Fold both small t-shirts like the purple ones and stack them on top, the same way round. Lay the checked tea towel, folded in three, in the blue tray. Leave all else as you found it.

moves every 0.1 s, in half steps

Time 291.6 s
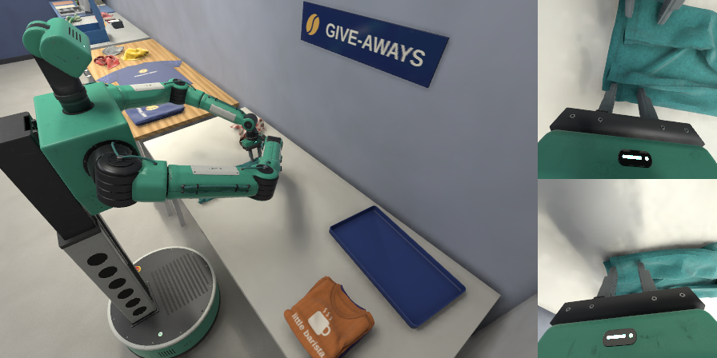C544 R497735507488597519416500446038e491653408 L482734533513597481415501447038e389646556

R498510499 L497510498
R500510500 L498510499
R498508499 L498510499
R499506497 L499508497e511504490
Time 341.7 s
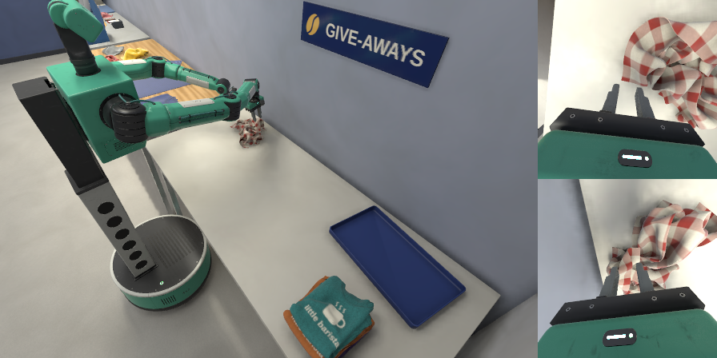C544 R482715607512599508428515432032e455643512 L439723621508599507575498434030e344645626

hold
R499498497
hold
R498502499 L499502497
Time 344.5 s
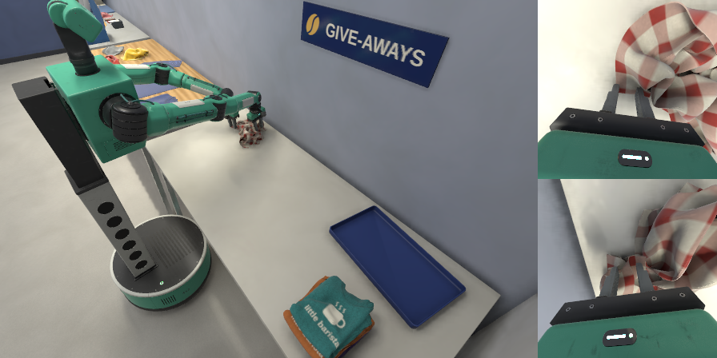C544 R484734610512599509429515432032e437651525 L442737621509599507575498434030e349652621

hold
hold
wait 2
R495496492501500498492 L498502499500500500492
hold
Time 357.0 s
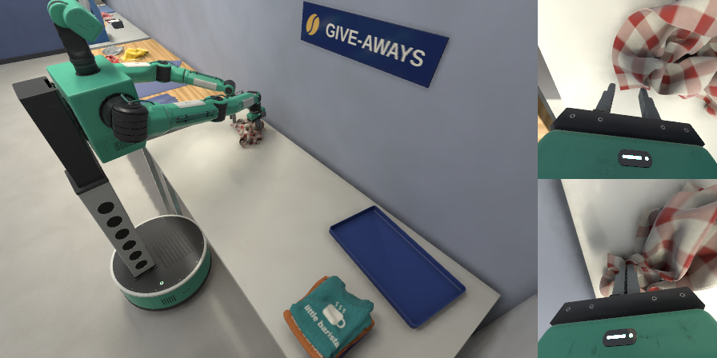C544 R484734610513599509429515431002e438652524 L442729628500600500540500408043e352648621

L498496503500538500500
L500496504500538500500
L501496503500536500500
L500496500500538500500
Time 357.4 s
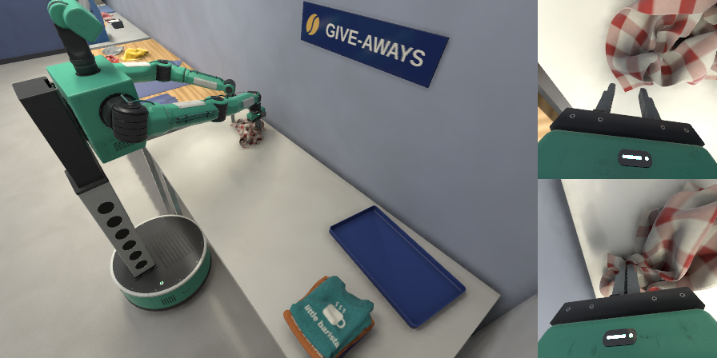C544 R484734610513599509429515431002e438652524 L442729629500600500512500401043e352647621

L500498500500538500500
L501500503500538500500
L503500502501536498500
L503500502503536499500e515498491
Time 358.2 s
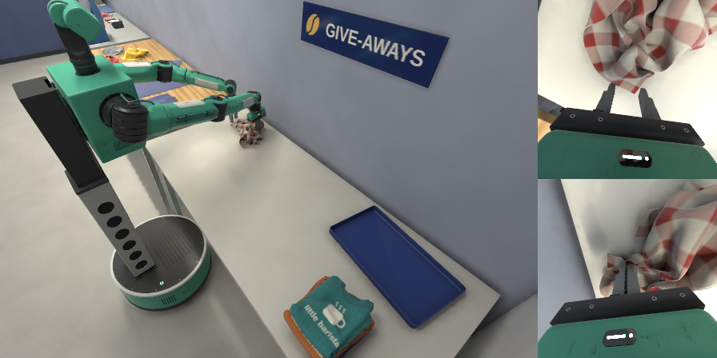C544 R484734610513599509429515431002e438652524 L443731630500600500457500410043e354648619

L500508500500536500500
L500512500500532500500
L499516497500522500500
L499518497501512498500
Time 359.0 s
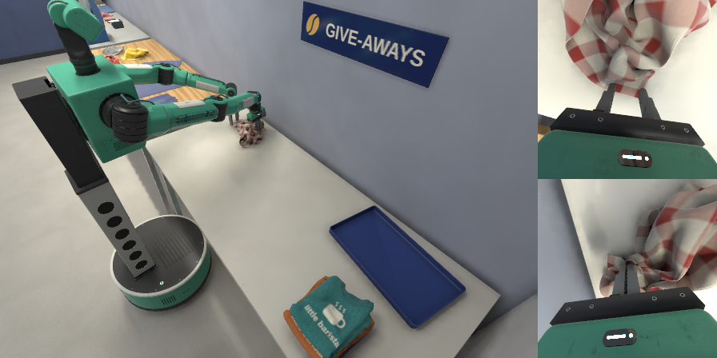C544 R484734610513599509429515431002e438652524 L443735631500600500438500422043e355650618

hold
L497502498
L495506497
L497510498
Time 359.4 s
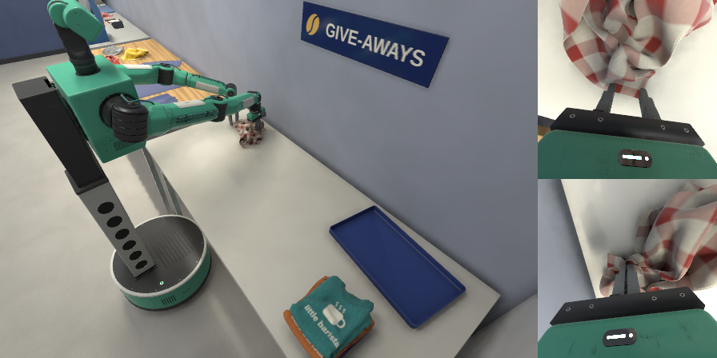C544 R484734610513599509429515431002e438652524 L443737631500600500438500422043e355651618

L497510498
L498508499e511502490
L496508500
hold
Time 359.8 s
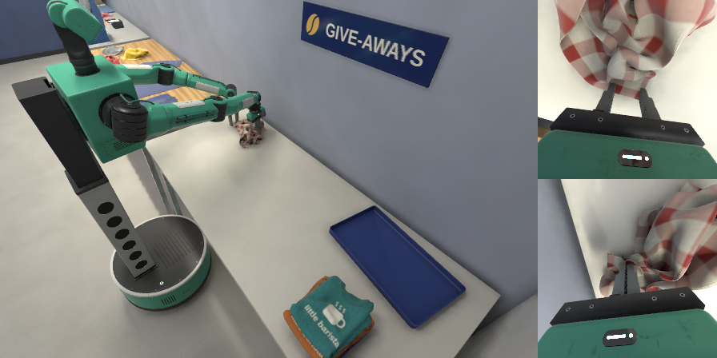C544 R484733610513599509429515431002e438652524 L443737631501600500438500422043e355651617

hold
hold
hold
L496508500500500500492
hold
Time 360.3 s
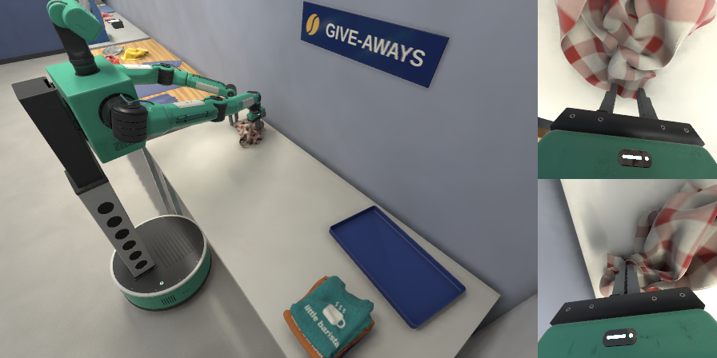C544 R484734610513599509429515431002e438652524 L443737631501600500438500422036e355651617

L497508498502500501492
hold
L497508498500500500492
hold
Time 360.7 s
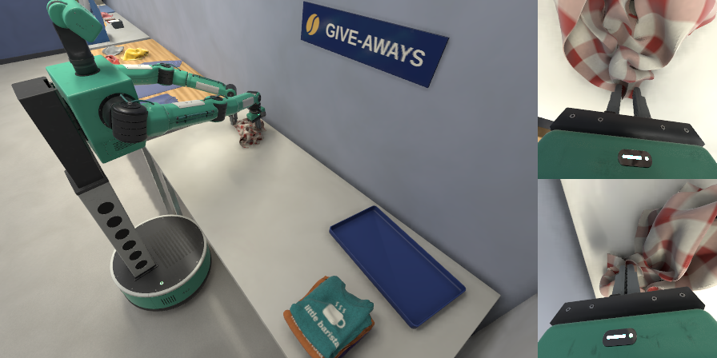C544 R484734610513599509429515431002e438652524 L443737631501600500438501422021e355651617

L497508498500500500492
hold
L497508498499500502495
hold
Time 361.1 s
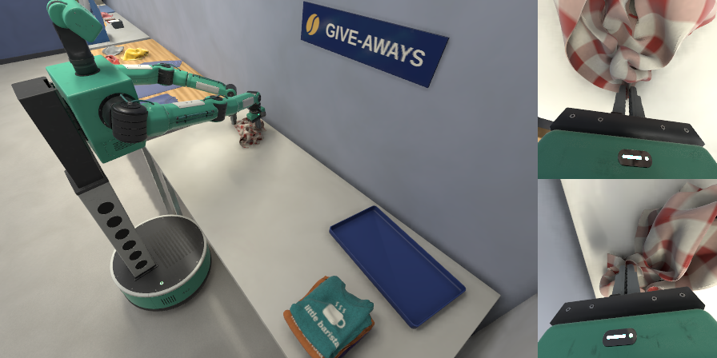C544 R484734610513599509429515431002e438652524 L443737631501600500438500422007e355651617

L497508498500500500497
hold
L497508498502500501497
hold
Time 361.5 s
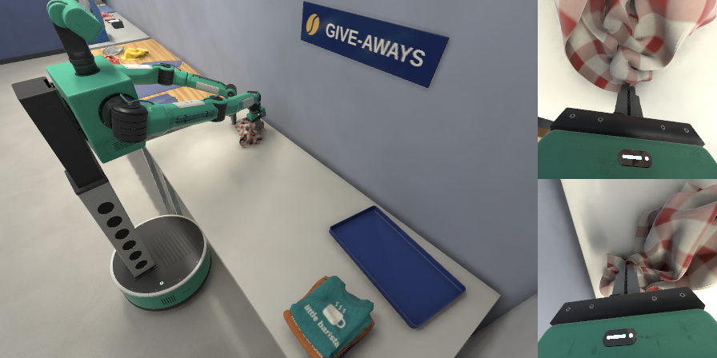C544 R484734610513599509429515431002e438652524 L443737631501600500438501422002e355651617

hold
hold
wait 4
R495490492 L497500498
R496480491 L499490497500504500500
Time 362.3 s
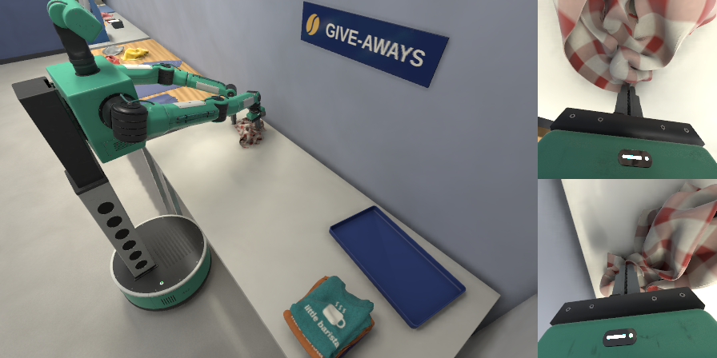C544 R483733610513599509429515431002e439652523 L443737631500600500437500422002e355651617

R499468487 L499476494500506500500
R495460485 L496460491500508500500
R495456482 L495452492501512498500
R496454481 L495450492501518498500
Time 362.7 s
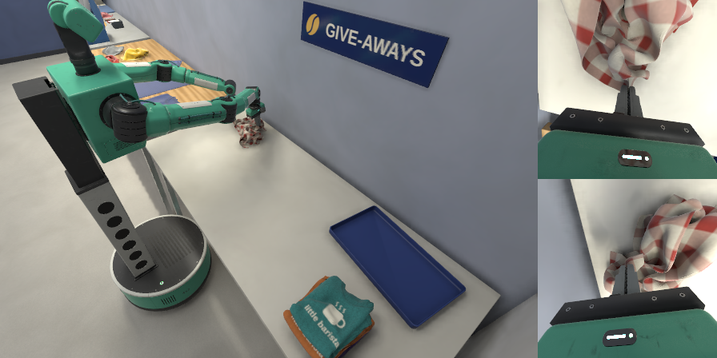C544 R483725607513599509429516431002e450648515 L442729630501600501431501427002e353647620

R496456476498502503500 L495450490504526498500
R498456470 L497444486505532496500e488466516
R496456462498502503500 L494442484505534496500
R493458455498504506500 L491440480505536496500
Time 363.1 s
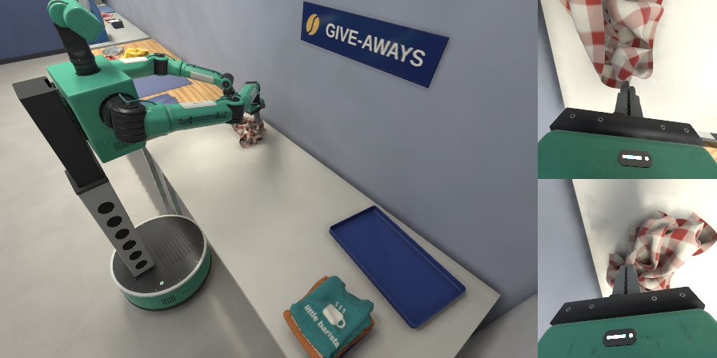C544 R482716601511599508428513432002e459644507 L441718627504600503416506446002e349640625

R492454452 L490440479507536497500
R491450451498502503500 L492438479507536497500
R491448451498502503500 L493440477507536497500
R490448453499504502500 L491444473504536498500
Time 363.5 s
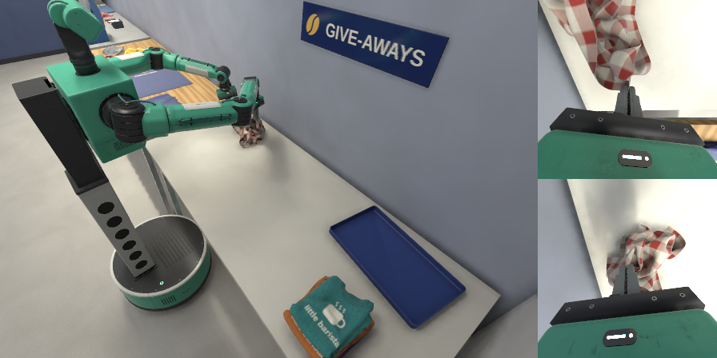C544 R481705591509599507426512434002e468639496 L440705623508599507405510471002e344634628

R490446449500504500500 L491446473506536499500e493468507
R490446449501504498500 L493448470506534499500
R491444444503504499500 L497444465507534500500
R489444443503504499500 L498442463506536502500
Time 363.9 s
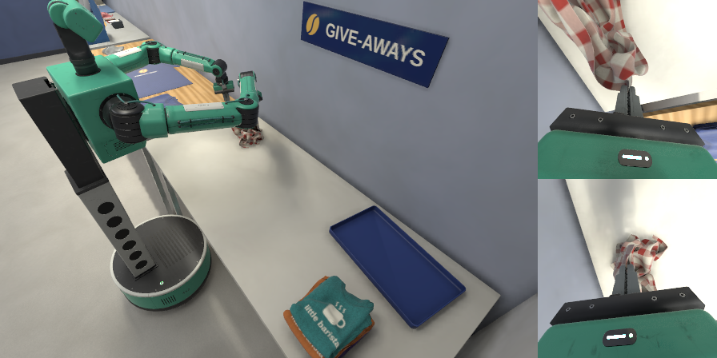C544 R479694580511599508424514436002e475634483 L439693616511599509401511497002e342627630

R490442441502506497500 L500442460506536502500
R492442442 L503444459506534499500
R494440442501504498500 L504444460506536499500
R496438440504504498500 L507440459507536500500e514466493
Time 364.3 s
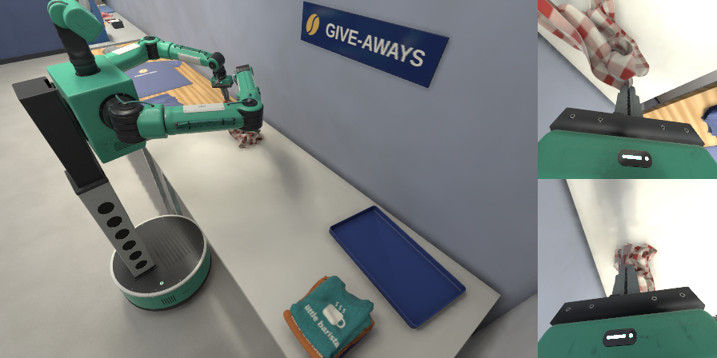C544 R477681567514599510423517439002e480628470 L440681608514599510404511524002e343621630

R498440440 L507440459507532500500e518462490
R501440443502502497500 L507440459507528500500
R503440447502502497500 L509440460507526500500
R503440450503500495500 L510440459507526500500
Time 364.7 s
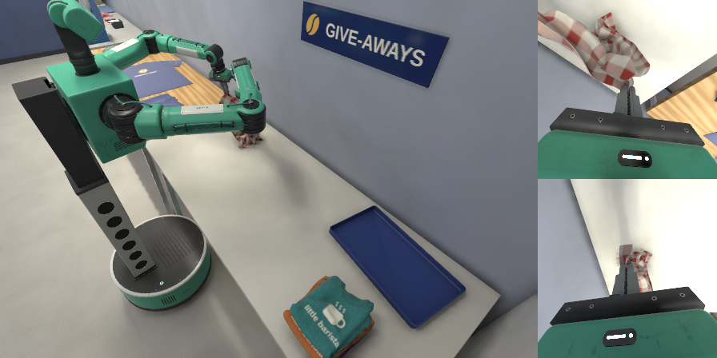C544 R478668555516598512423520440002e482623458 L442669599516598513411509545002e346613628

R508438450502500497500 L511438457507526500500
R511438453502500497500 L509442456507526500500
R511450460502500497500 L508452462506520499500
R505466470 L505464470503514499500
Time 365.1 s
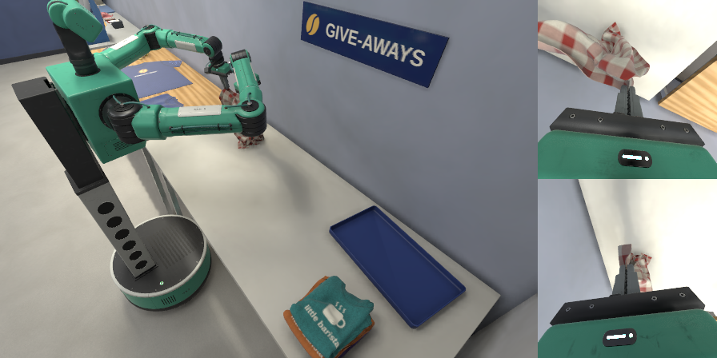C544 R480657546519597515423524440002e483618448 L444657591519597514420507559002e350606625

R500482486 L502480485503508499500
hold
hold
hold
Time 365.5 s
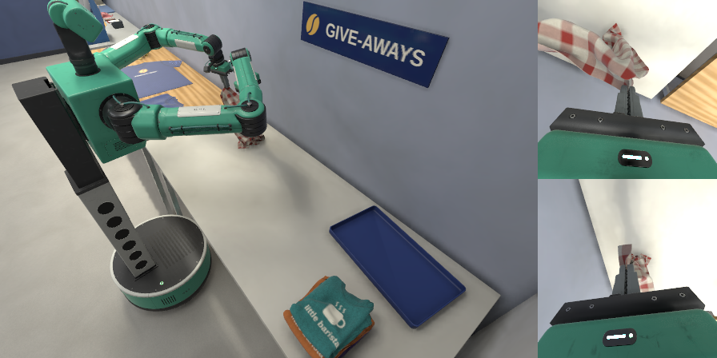C544 R481656545519597514423523440002e483617446 L445656590519597515421506561002e351605624

hold
hold
R497498498 L496498500
R497498498 L496498500
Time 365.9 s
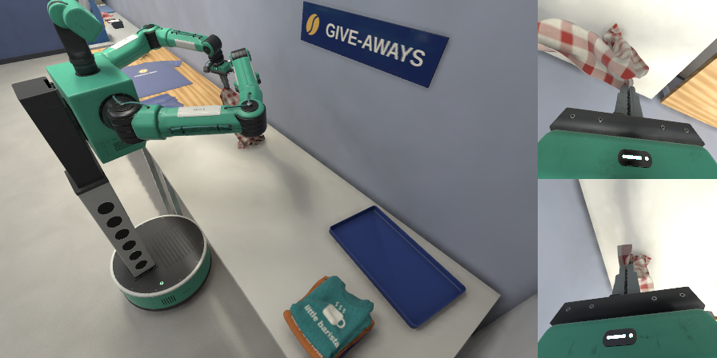C544 R480656545519597514423524440002e483617446 L444656589519597515421506561002e351605624

hold
hold
hold
hold
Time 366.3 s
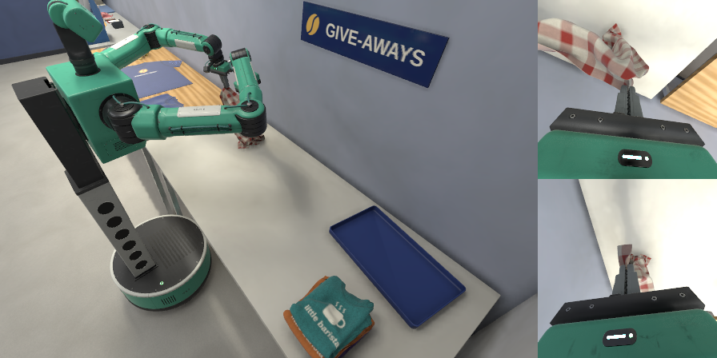C544 R480656545519597514423523440002e483617446 L444656589519597515421506561002e351605624

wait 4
R497494501501502498500 L497494501
R500480500 L498480503501502498500
R502464501502500497500 L498462506503506499500e498476496
R505442503 L501442510504508498500
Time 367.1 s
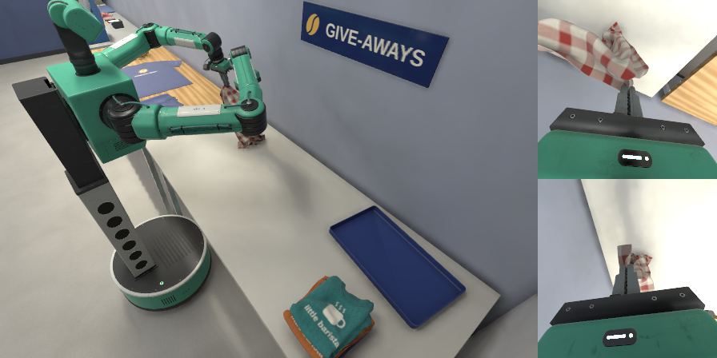C544 R481652545520597515423525441002e483615446 L445652590520597515422506563002e350603624

R508426505503500495500 L506426513505510496500
R511420509506500494500 L507422514507510497500
R513422513504500493500e496464514 L509424515507510497500
R515426514503500495500e494462520 L513424513507510497500
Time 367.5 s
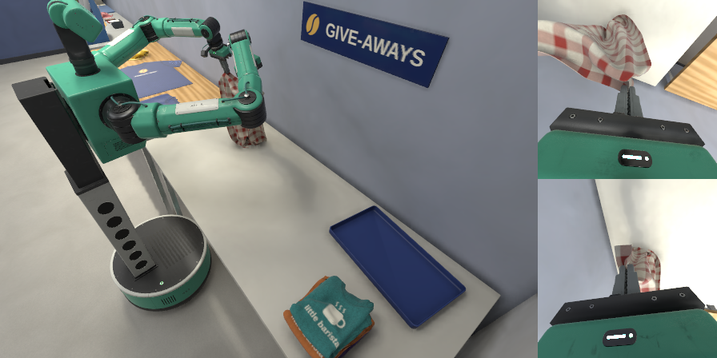C544 R484636547523596518425529441002e482608448 L447636593523596518427505568002e350595622

R516428515503500495500 L516422515507510497500
R519426515503500495500 L518422516507510497500
R519422515504500493500 L517422518507510497500
R521422516506500494500 L517426518508508495500e511466479
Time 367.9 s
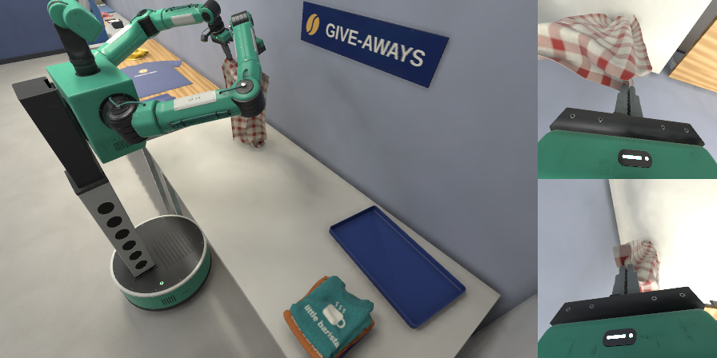C544 R489620550527594520426533442002e481601452 L451620597526594520433503574002e352588619

R524424515506500494500 L516430520508508495500e508466479
R519438515503502495500 L515444517507506497500
R513454513 L513460513504506498500
R506476509501500498500 L507478507
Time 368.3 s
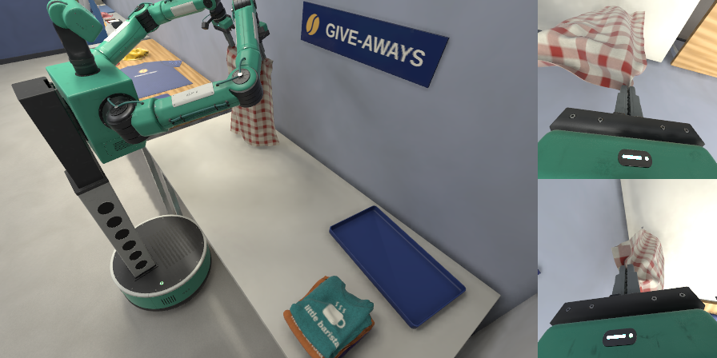C544 R493607553529593522426537443002e479595456 L455608600529593523436501577002e353582615

hold
R496498500501500498500
hold
hold
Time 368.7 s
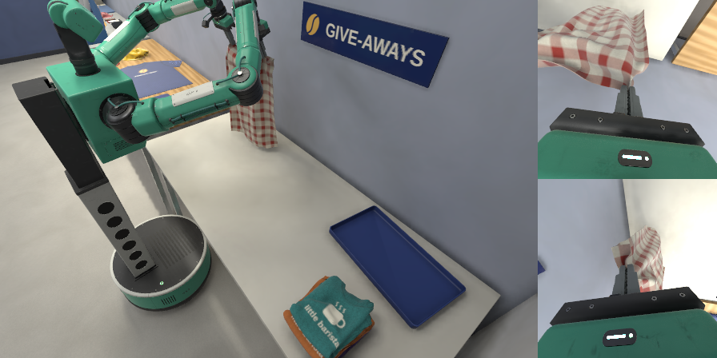C544 R494606554530593523427537443002e479594457 L456607601530593523437502577002e353582615

hold
hold
hold
L496498500
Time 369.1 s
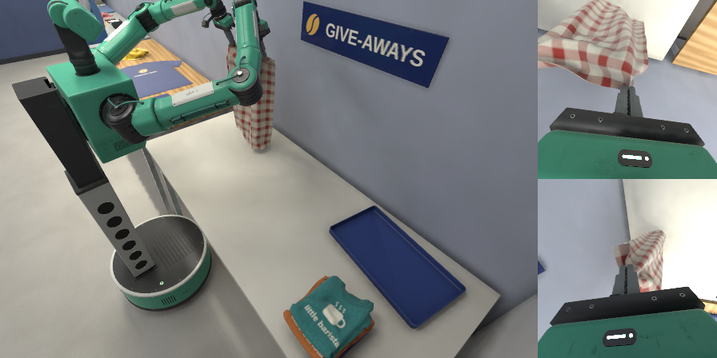C544 R494606554530593523427537443002e479594457 L456607601530593523437502577002e353582615

hold
hold
hold
hold
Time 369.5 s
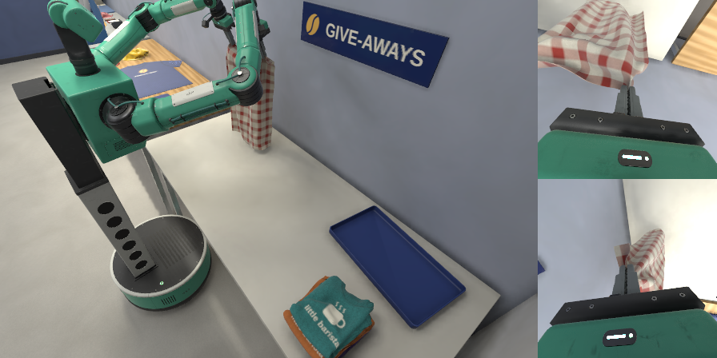C544 R494606554530593523427537443002e479594457 L456607601530593523437502577002e353582615

hold
hold
hold
hold
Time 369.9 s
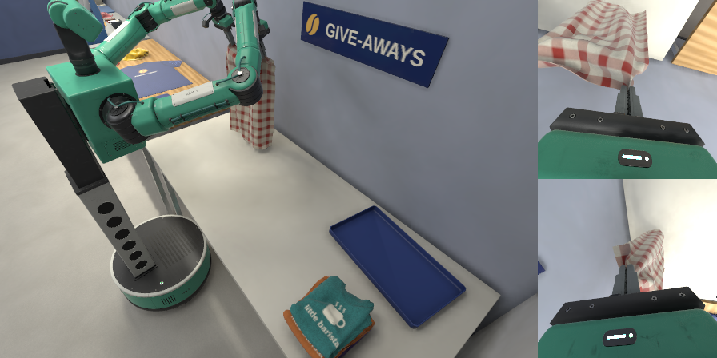C544 R494606554530593523427537443002e479594457 L456607601530593523437502577002e353582615

hold
hold
hold
hold
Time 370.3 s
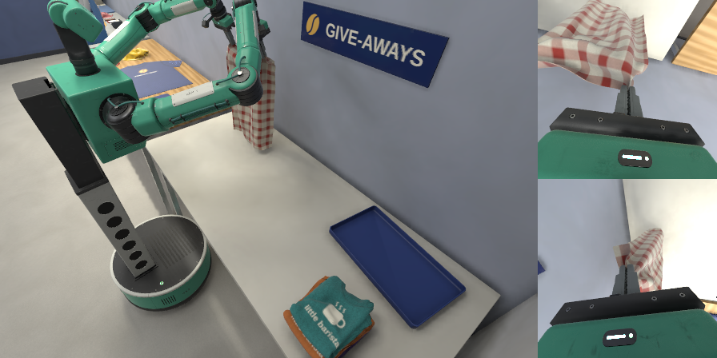C544 R494606554530593523427537443002e479594457 L456607601530593523437502577002e353582615

hold
hold
hold
hold
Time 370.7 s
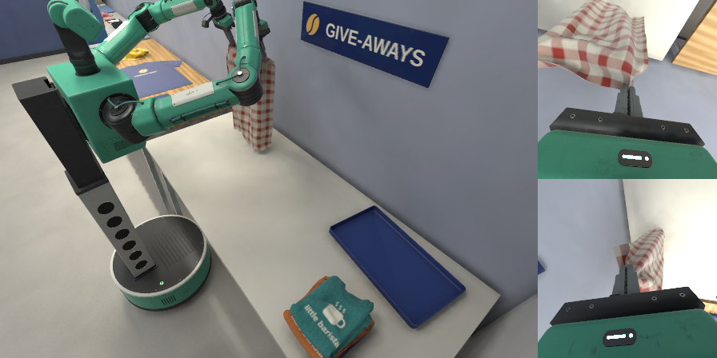C544 R494606554530593523427537443002e479594457 L456607601530593523437502577002e353582615

hold
hold
hold
hold
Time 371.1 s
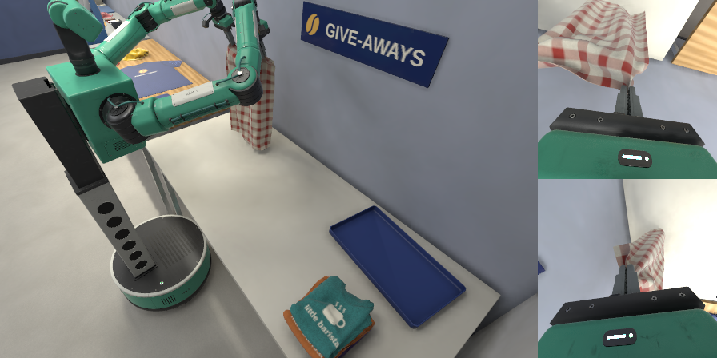C544 R494606554530593523427537443002e479594457 L456607601530593523437502577002e353582615

hold
hold
hold
hold
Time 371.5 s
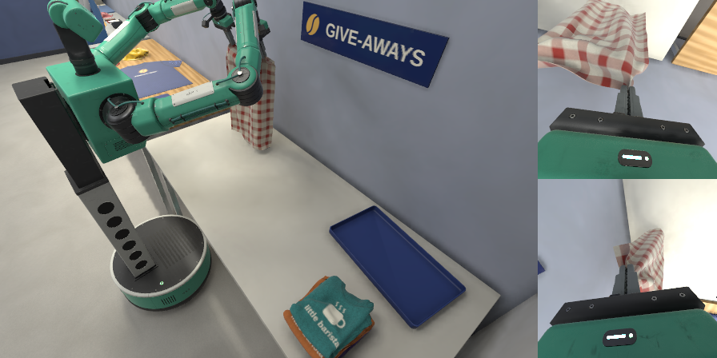C544 R494606554530593523427537443002e479594457 L456607601530593523437502577002e353582615

hold
hold
hold
hold
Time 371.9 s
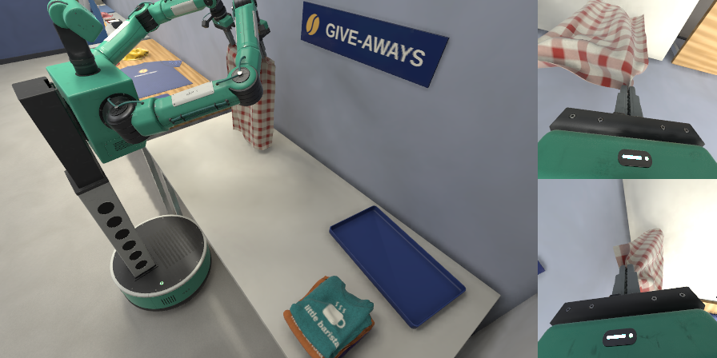C544 R494606554530593523427537443002e479594457 L456607601530593523437502577002e353582615

hold
hold
hold
hold
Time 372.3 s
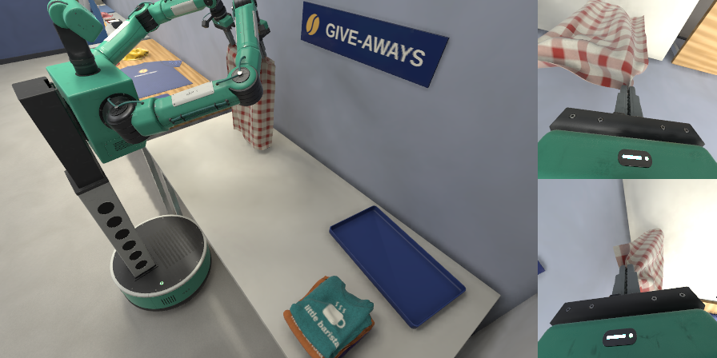C544 R494606554530593523427537443002e479594457 L456607601530593523437502577002e353582615

hold
hold
hold
hold
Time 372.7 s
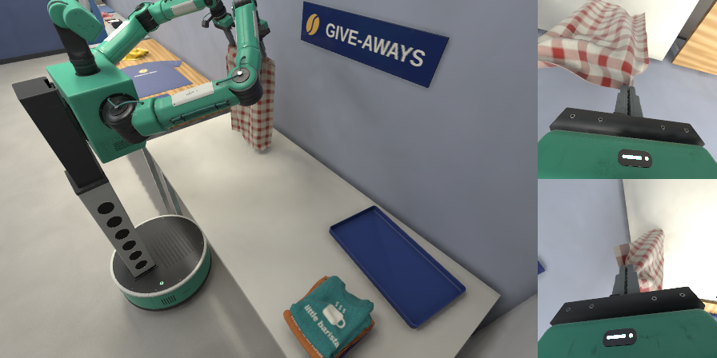C544 R494606554530593523427537443002e479594457 L456607601530593523437502577002e353582615

hold
hold
R498498506 L497496508
R499496516501500498500 L498496518
R499496528 L498496532501502498500
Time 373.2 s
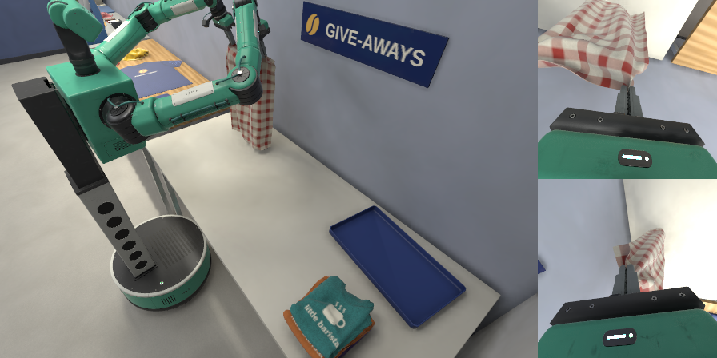C544 R494606555530593523427538443002e479594458 L456607602530593523437502577002e353582615

R499498535502500497500 L499494539504502498500
R501498536503500495500 L499492539504502498500
R502496534 L498492537504502498500
R502494530504500498500 L499494535504502498500
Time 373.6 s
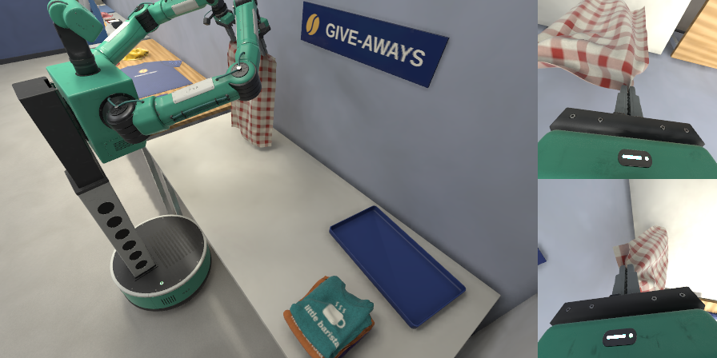C544 R495606563532592524427540444002e478593464 L456606611532592524438501578002e352583616

R501494529504500498500 L500496533504502498500
R502496527502500497500 L502496534502502497500
R502498530502500497500 L501498532502502497500
R502498530 L502500530
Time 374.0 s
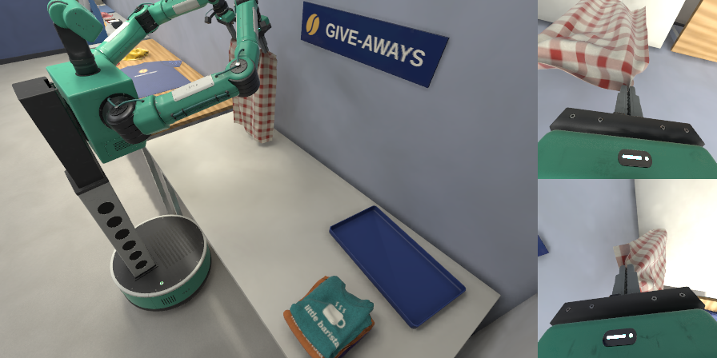C544 R496606569533591525428542444002e476593470 L457605619534591525439500579002e351584617

R502498527501500498500 L502500527
R504498524 L501500524e505500496
R504500524501500498500 L501500524501500498500
R501502524 L499500523
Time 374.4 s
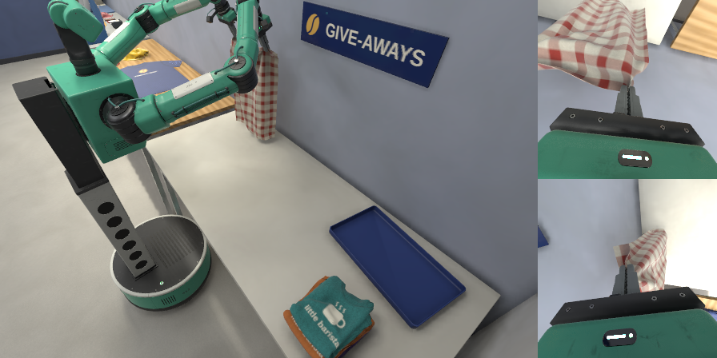C544 R497606575534591526428542444002e474592475 L458606625534590526439501579002e351584617

R498502525502500497500 L499504523
R498502525 L499504523503500499500
R500502522 L501504520
R500502514 L502502515
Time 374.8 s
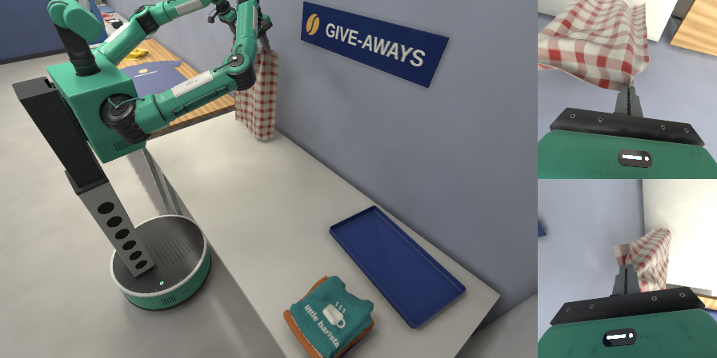C544 R498607581535590526429543445002e473592480 L459607630534590527439500579002e351586618

R502502508 L501500510
R501500503 L498498503
hold
hold
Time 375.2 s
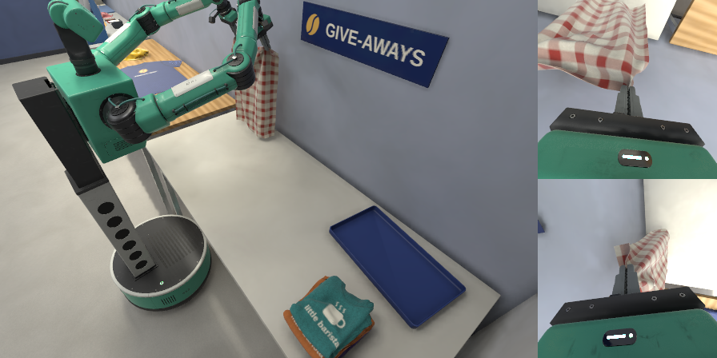C544 R498608582535590526429544445002e472592481 L459608632534590527439500579002e351586618

R491504492 L490504494
R484512485499500502500 L483514486497500501500
R475522477498500503500 L471524479496500502500
R466530471498500503500 L462532474497502505500
